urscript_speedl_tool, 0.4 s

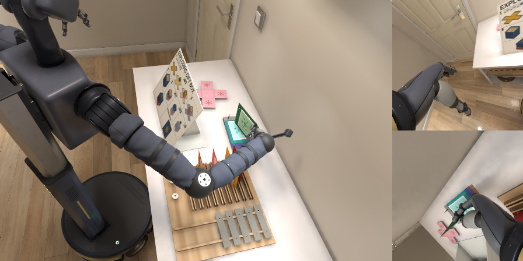R 314 870 744, -16 14 98, 33 94 -8, 0, tips 0 58 116, 20 38 118, 8 54 126, -10 43 56, -22 42 50. L -501 660 1096, 0 100 0, -66 0 -75, 96, tips 15 12 123, 21 -106 124, 4 -106 125, -13 -107 122, -28 -104 102. Base. Camera 1002, 5 78 63, 100 -6 0

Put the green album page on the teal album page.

speedl(in_tool([-0.007, 0.041, 0.036, -0.05, -0.01, 0.43]), a=5) # right
rq_move(255) # right
set_thumb([0.000, 0.000, 0.000]) # right
set_index([0.000, 0.000, 0.000]) # right
set_middle([0.000, 0.000, 0.000]) # right
set_ring([0.000, 0.000, 0.000]) # right
set_little([0.000, 0.000, 0.000]) # right
speedl(in_tool([0.000, 0.000, 0.000, 0.00, 0.00, 0.00]), a=5) # left
rq_move(0) # left
set_thumb([0.000, 0.000, 0.000]) # left
set_index([0.000, 0.000, 0.000]) # left
set_middle([0.000, 0.000, 0.000]) # left
set_ring([0.000, 0.000, 0.000]) # left
set_little([0.000, 0.000, 0.000]) # left
set_base([0.000, 0.000, 0.000])
